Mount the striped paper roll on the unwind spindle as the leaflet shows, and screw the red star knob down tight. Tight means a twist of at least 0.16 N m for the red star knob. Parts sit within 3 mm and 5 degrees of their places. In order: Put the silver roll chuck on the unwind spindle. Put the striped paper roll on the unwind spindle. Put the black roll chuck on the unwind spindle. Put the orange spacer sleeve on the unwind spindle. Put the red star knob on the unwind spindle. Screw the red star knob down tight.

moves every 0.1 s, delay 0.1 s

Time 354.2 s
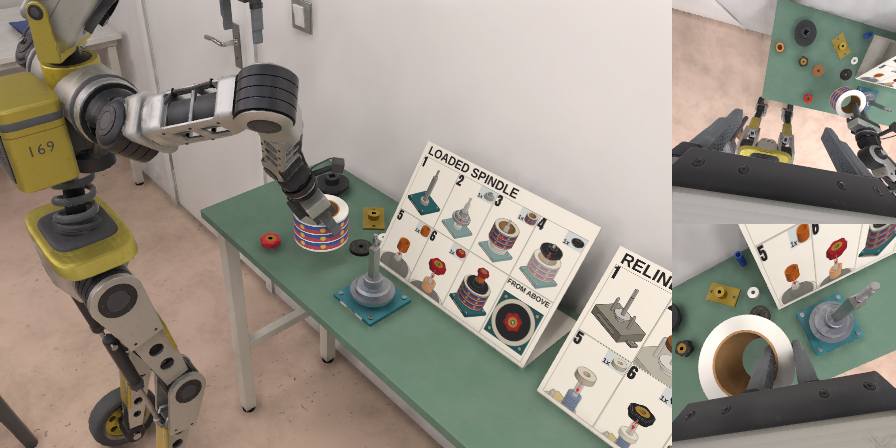C536 R501688510545587521541501409025e477590449 L451610576500600500563500423110e387572606

R506458485500520501500
R507461481500520500500
R509464477500519500500e474479489
R511468474501519500500e476490481
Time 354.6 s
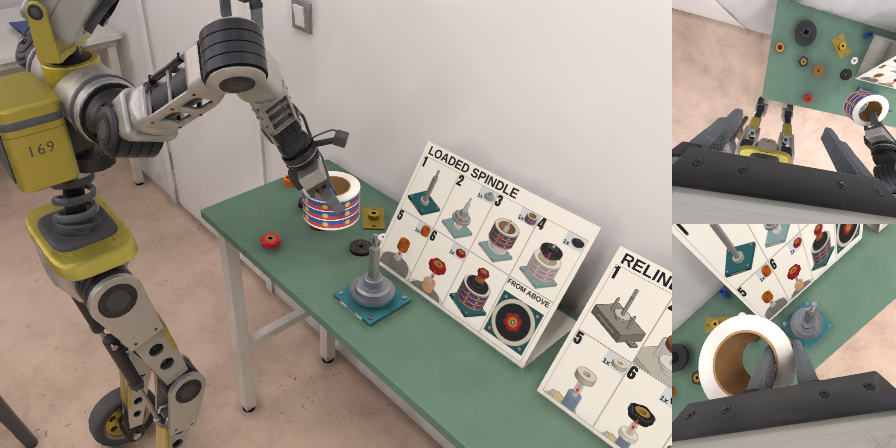C536 R505669501549587505510500400025e464572447 L451610576500600500563500423110e387572606

R513471472501519500500e479493484
R516478471500519500500
R519484472500520500500
R521493472500520499500
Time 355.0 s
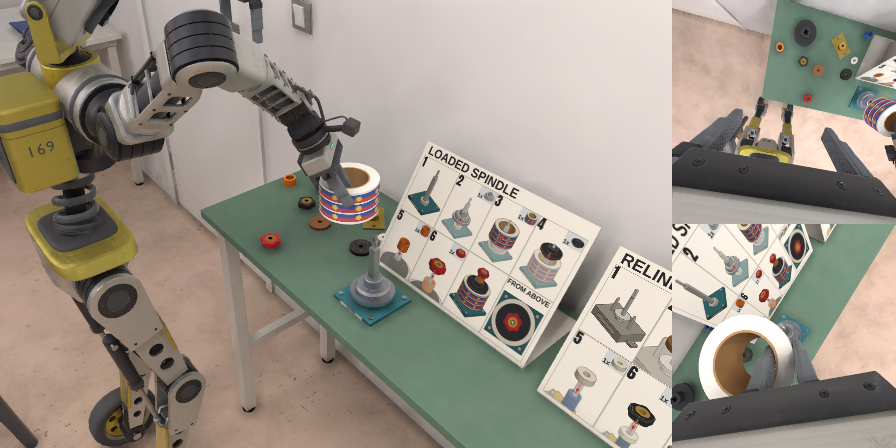C536 R511659489548587491480500402025e458569442 L451610576500600500563500423110e387572606

R520501474500519499500
R515510480500515500500
R510514488500511500500
R505513495501506499500
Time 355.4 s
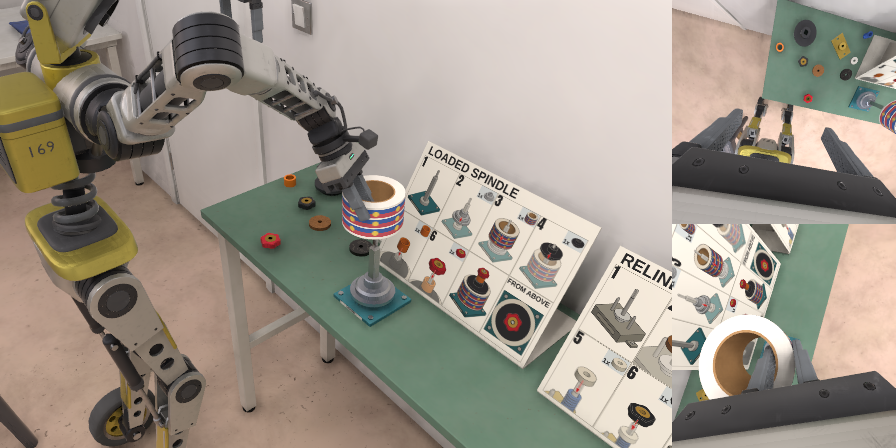C536 R518662480545587480460500409025e460571443 L451610576500600500563500423110e387572606

R501510500501502499500
R499506501
hold
hold
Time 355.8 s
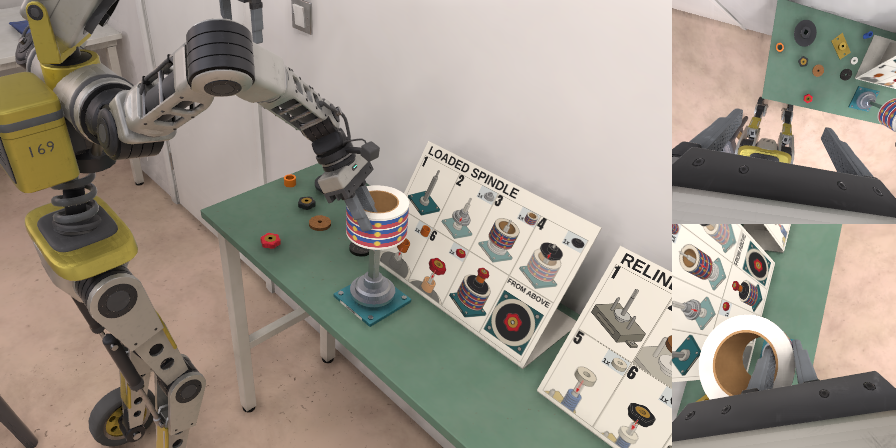C536 R519666479545587478456500410025e463573444 L451610576500600500563500423110e387572606

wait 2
R499511500
R498524500
R498534501
R498536502
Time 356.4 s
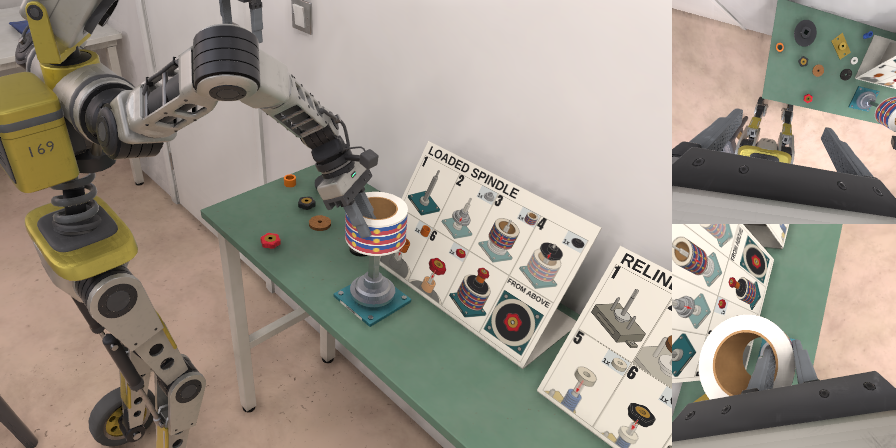C536 R518674479545587478456500410025e469579445 L451610576500600500563500423110e387572606

R498537501e519523508
R499536500
R500535500
R500533500
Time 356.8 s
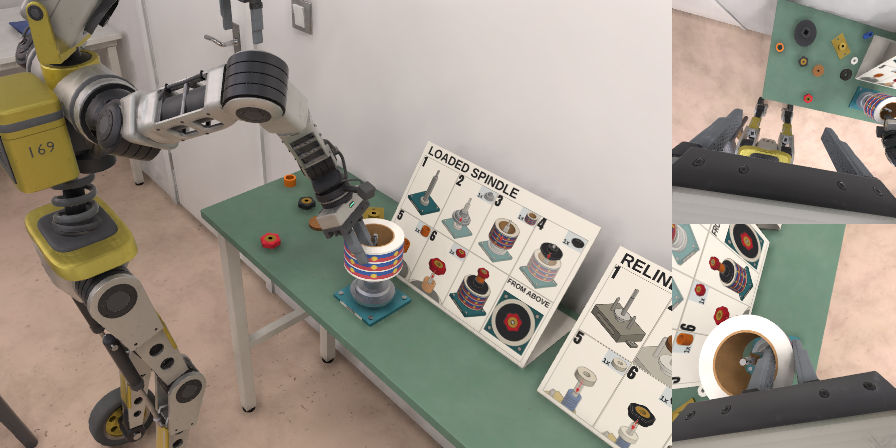C536 R518690479545587478456500410025e477589448 L451610576500600500563500423110e387572606

R500526500
R500518500
R499512501
R499510501
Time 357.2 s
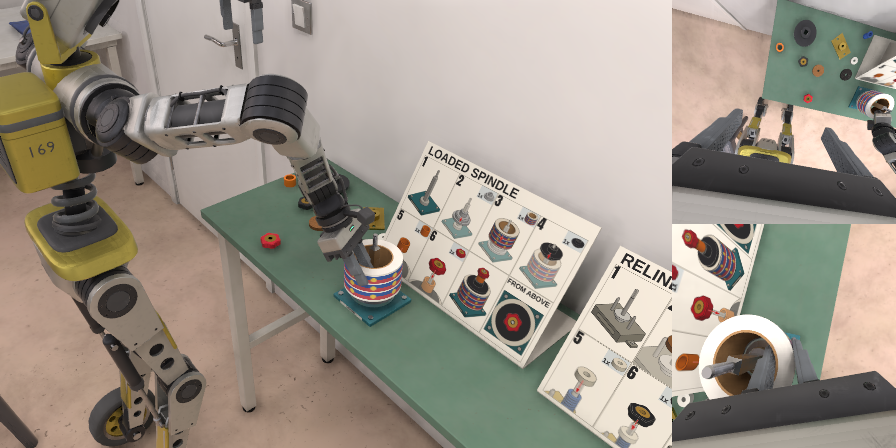C536 R518701479545587478456500410025e480595450 L451610576500600500563500423110e387572606

R499510500
R499509499
R499504500
hold
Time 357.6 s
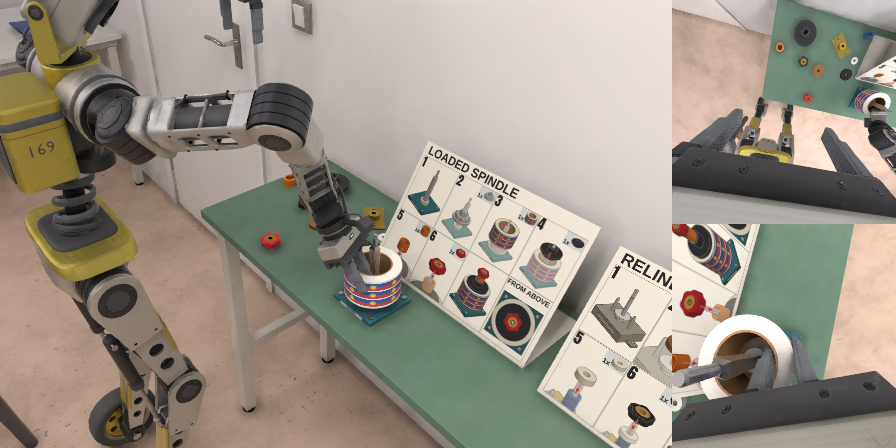C536 R518705480545587479456501410025e482598451 L451609576500600500563500423110e387572606

hold
R499504500499500500515
R499504499499500500508
R499503499
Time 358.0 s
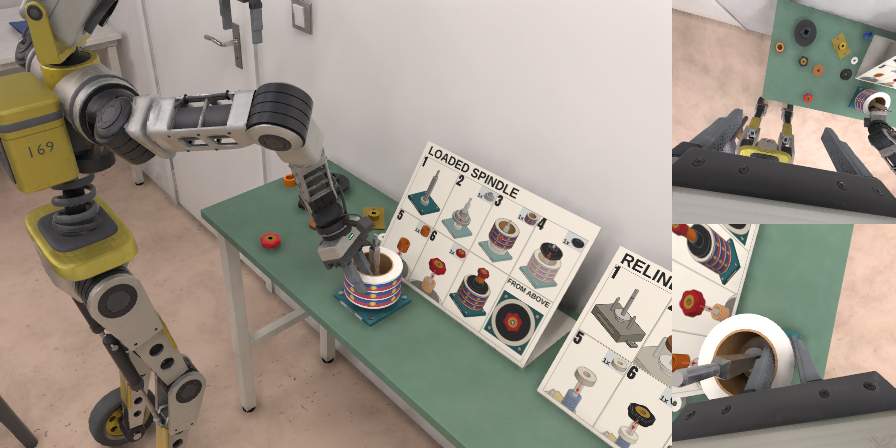C536 R518706479545587478456500410033e482599452 L451610576500600500563500423110e387572606

hold
R499497500
R500489500
R500480500
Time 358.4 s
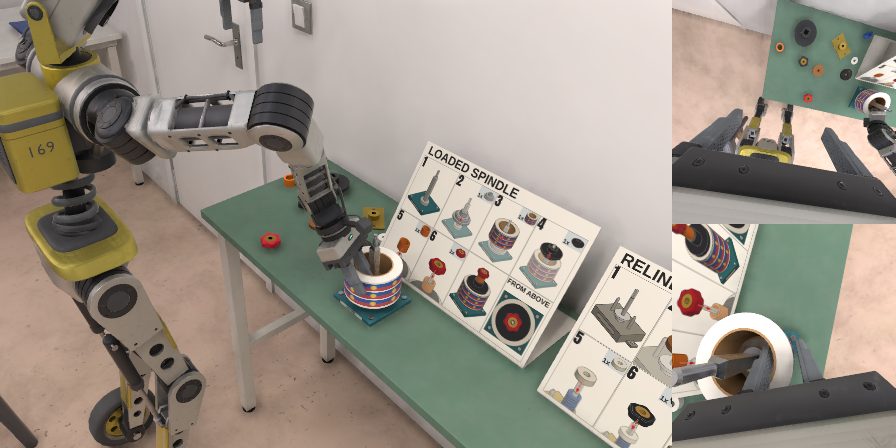C536 R518705479545587478456500410033e482599452 L451610576500600500563500423110e387572606

R500473500
R500471500
R500472500
R500476499
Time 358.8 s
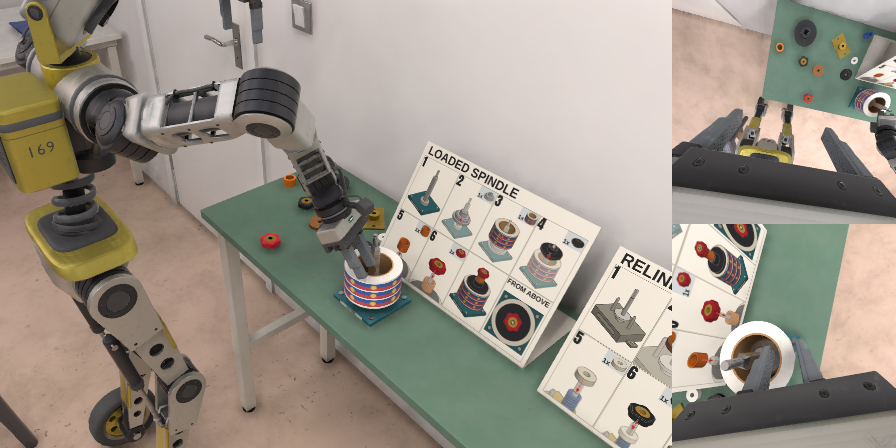C536 R518693480545587478456500410033e478591448 L451610576500600500563500423110e387572606

R500485499
hold
hold
hold
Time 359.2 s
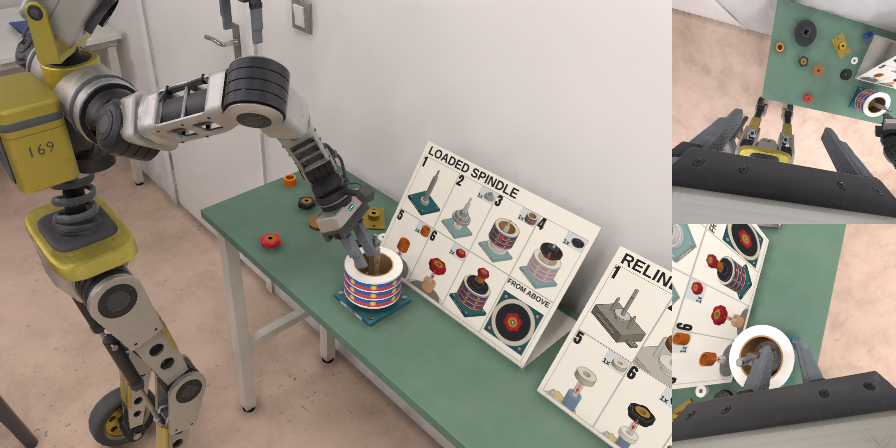C536 R518688479545587478456500410033e474587447 L451610576500600500563500423110e387572606

hold
hold
Re499505494
Re498515484
Re497523477
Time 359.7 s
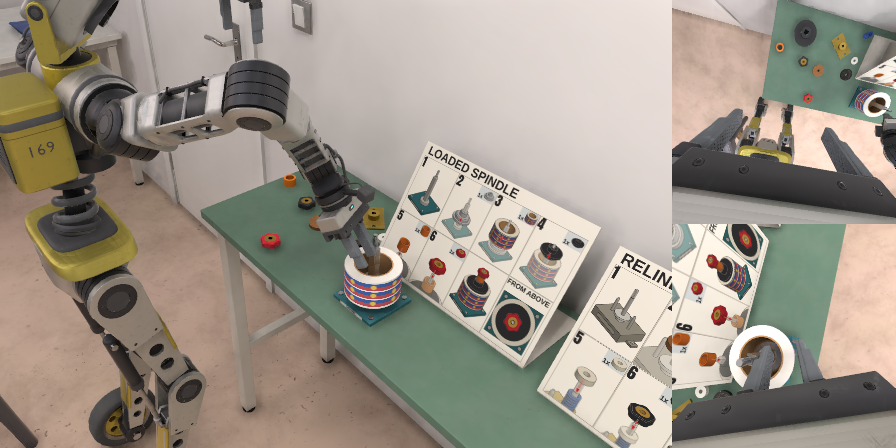C536 R518688479545587478456500410033e474590444 L451610576500600500563500423110e387572606

Re496526477
Re495528478
Re495527481
Re495525484
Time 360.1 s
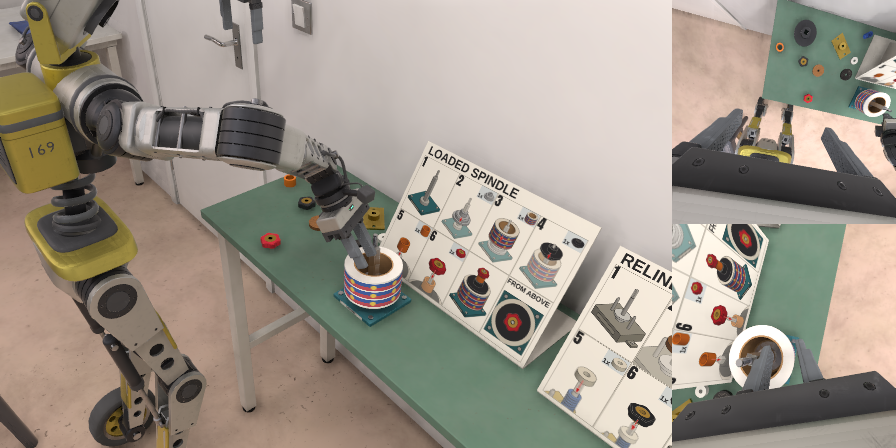C536 R518688479545587478456500410033e472601434 L451610576500600500563500423110e387572606

hold
hold
hold
R492499496500495499500e492500492
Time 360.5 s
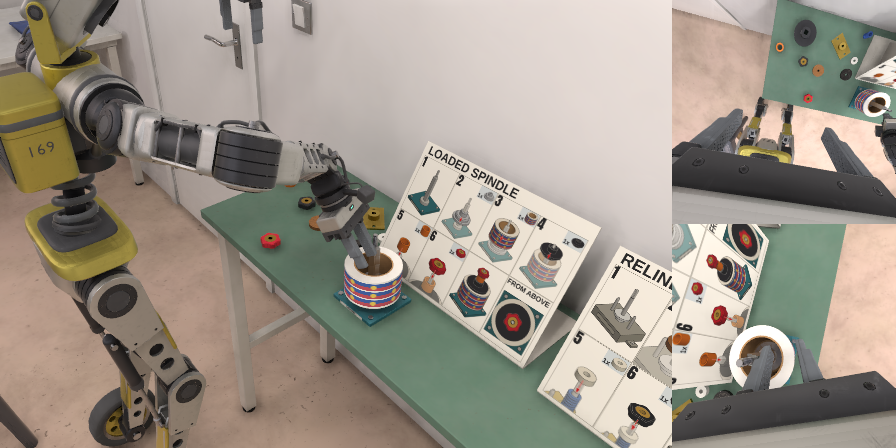C536 R518688479545587478456500410033e472605432 L451610576500600500563500423110e387572606

R482500494499490498500e487496487
R471509499499486497500e491493492
R463518506499484497500e497499497
R465520518499484498500
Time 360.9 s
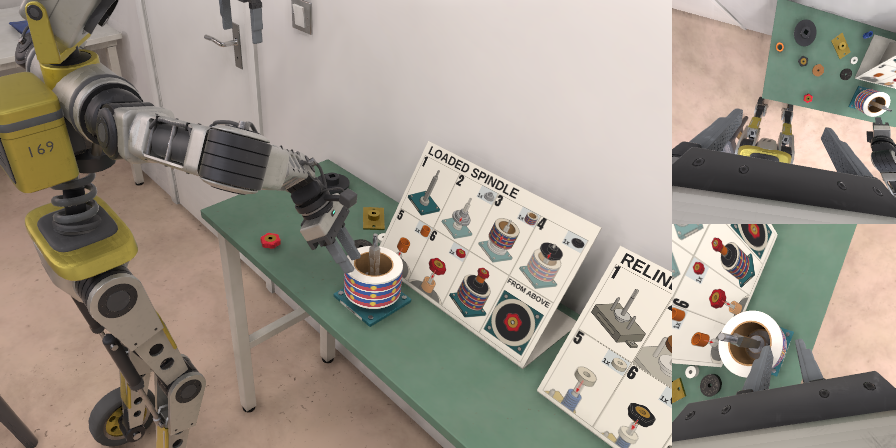C536 R506692479552584487475500403033e468603429 L451609576500600500563500423110e387572606

R471517527500486498500
R478514530500489498500e485582486
R485511532500491498500
R488508537500491499533
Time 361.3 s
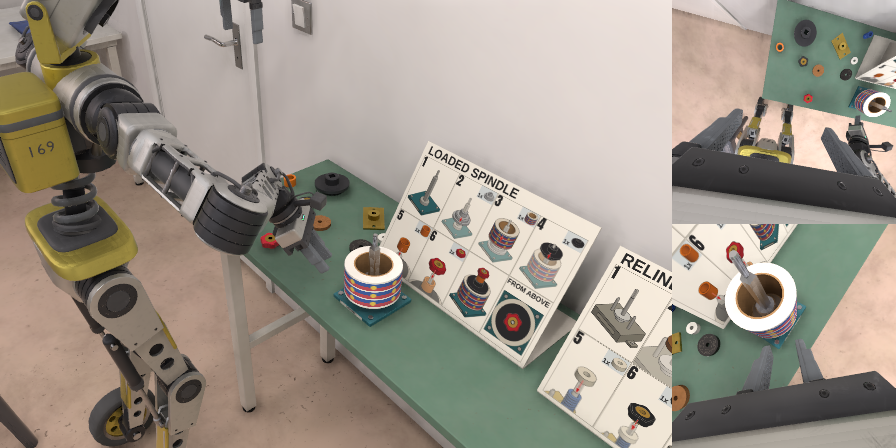C536 R497697490555583495491500400033e465624424 L451610576500600500563500423110e387572606

R490508543500491499500
R492506552500490498500
R495503557500491499500
R498501557500492499500
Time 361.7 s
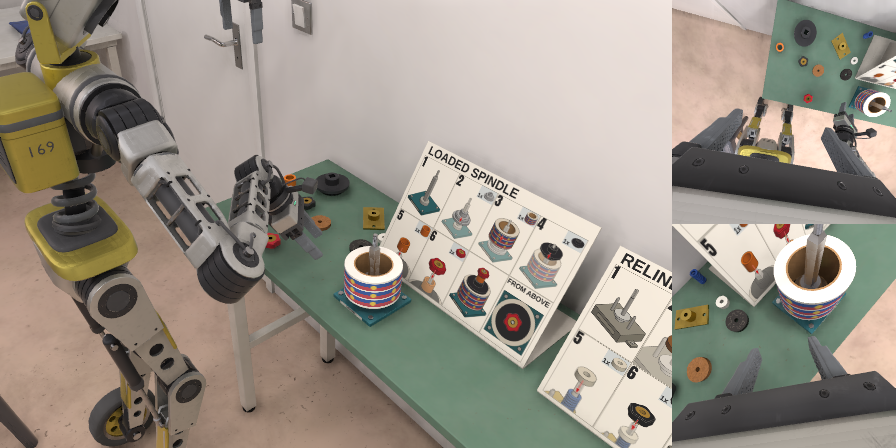C536 R493700510557582503505500400066e461656434 L451609576500600500563500423110e387572606

R500500556501492499500
R501500556501492499500
R502499556501493498500
R503498556501493498500
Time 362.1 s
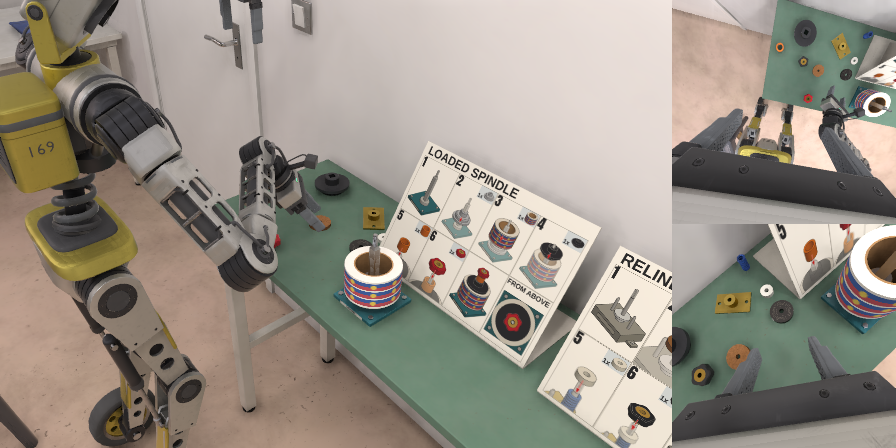C536 R493700538558581510518500402066e464672462 L451610576500600500563500423110e387572606

R505498555501493499500
R506498555501493499500
R507498555501494499500
R507498554501494499500
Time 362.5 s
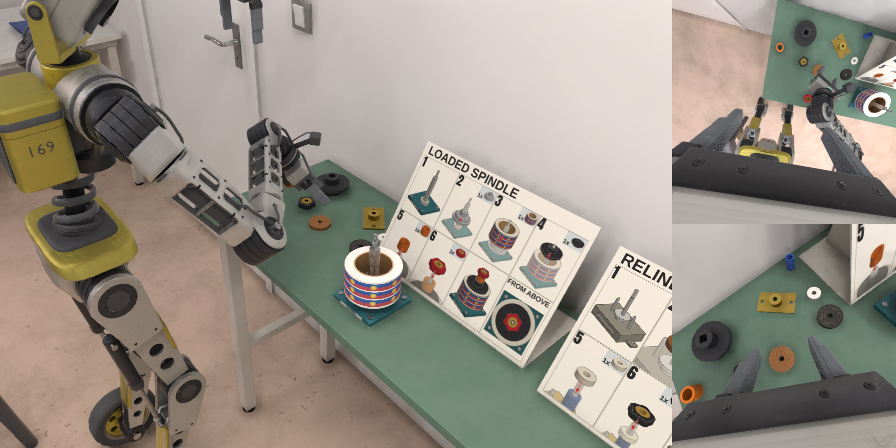C536 R495699562558579516527499404066e466673483 L451610576500600500563500423110e387572606

R507499554501494499500e497495544
R506499555501494499500
R507500556502494499500
R508501556502495499500
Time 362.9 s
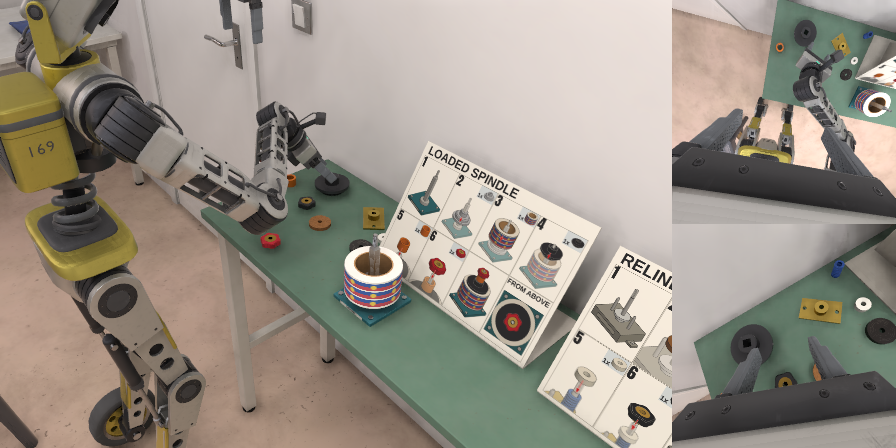C536 R498698587558578522536499407066e464669504 L451610576500600500563500423110e387572606

R508505548501496499500
R507509536501497499500
R505512521502498499500
R502514508
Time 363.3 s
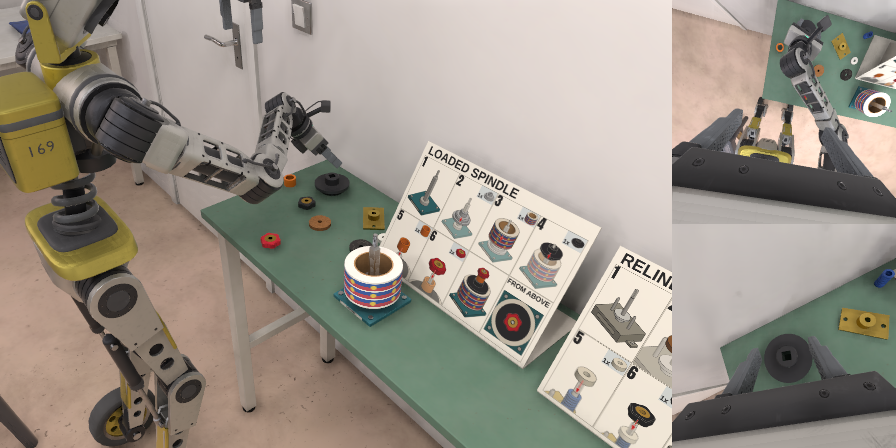C536 R501701603559577526541499409066e461663517 L451610576500600500563500423110e387572606

R501511500
hold
R501502499
hold
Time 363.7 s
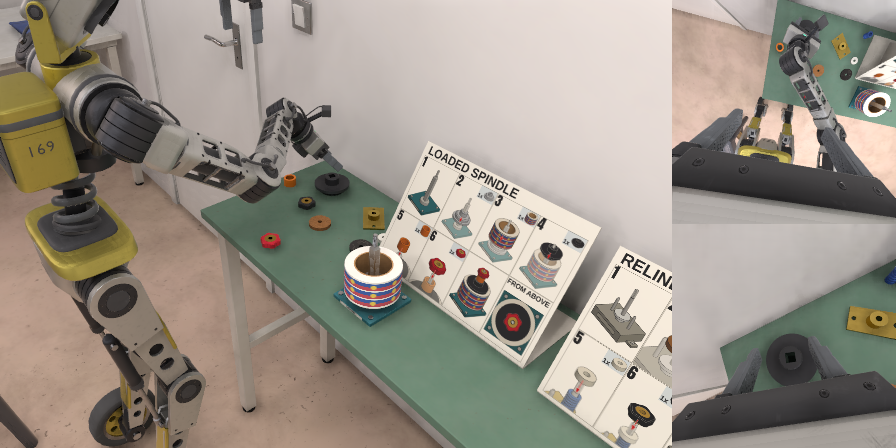C536 R501704603559577526541500409066e460664517 L451610576500600500563500423110e387572606

hold
hold
R500510498
R500520496499499500500
R500524497
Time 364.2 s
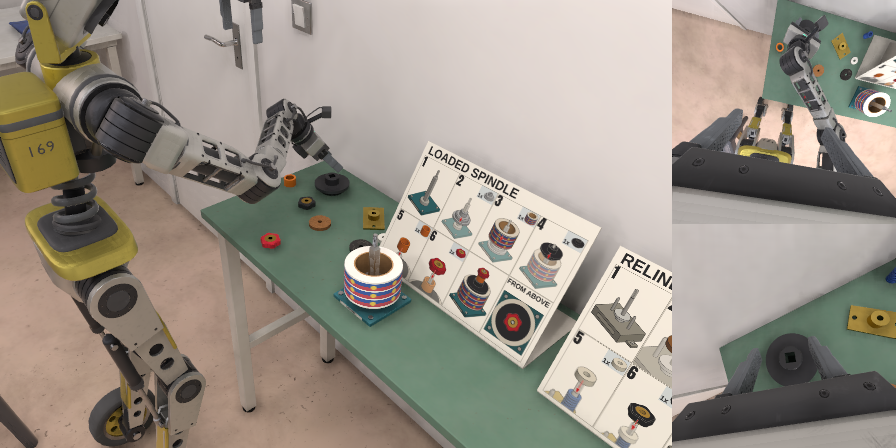C536 R501707603558577526541500409066e460665517 L451610576500600500563500423110e387572606

R499522499
R499517500
R500512500
R500506500
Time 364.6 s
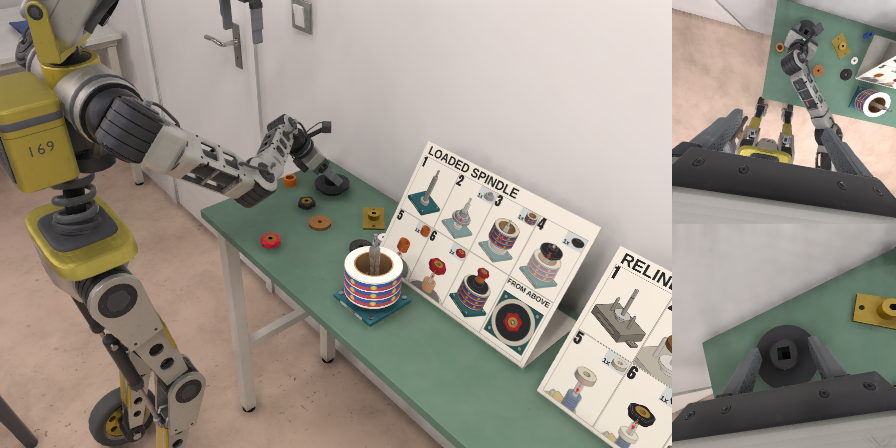C536 R501715602558577526541500409066e458667517 L451610576500600500563500423110e387572606

hold
hold
R500500500500500500460
R500500500500500500460
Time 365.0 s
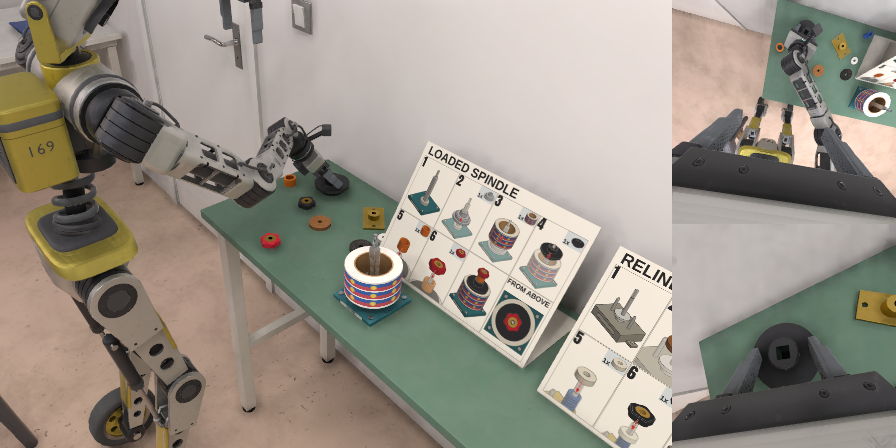C536 R501716602558577526541500409059e458667517 L451610576500600500563500423110e387572606

R500500501500500500460
R500500500500500500490
R500494500501500500490
R500482500501500500490
